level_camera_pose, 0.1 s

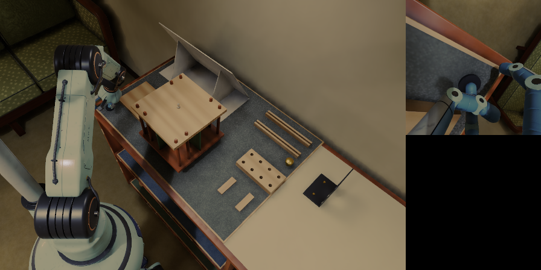R -418 1034 844, -33 94 10, -64 -30 70, 43, tips 0 28 102, 47 27 147, -6 -1 144. Base. Camera 1876, 0 83 56, 100 0 0
R396758461467594510436470570043t500500500i500500500m500500500 B500500500

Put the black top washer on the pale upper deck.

R396757461467594510436470571044i499500500m499499500
